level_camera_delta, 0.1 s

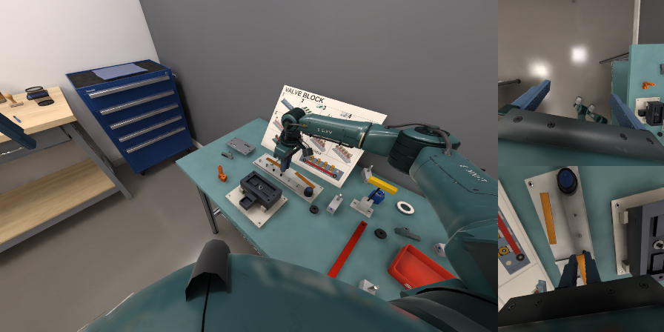R 145 475 469, 2 100 -2, -71 0 -71, 15. L -460 184 217, -13 97 22, 87 0 50, 110. Base. Head -10 45. Camera 1393, 0 71 71, 100 0 0

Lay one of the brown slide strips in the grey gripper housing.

R482478470497500497485 L500500500 B500500500
